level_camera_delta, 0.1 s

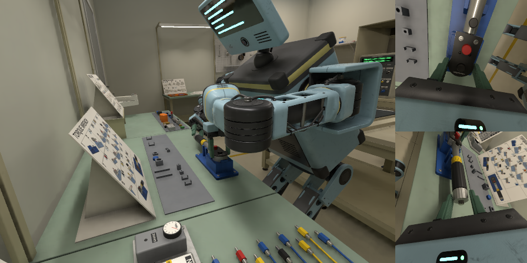R -21 311 967, -12 39 -91, -64 -73 -23, 38. L 68 298 704, 0 100 -1, 94 0 33, 56. Base. Camera 368, -2 28 96, 100 6 0

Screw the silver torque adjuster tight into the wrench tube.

R500500500500501500462 L500500500500500500490 B500500500
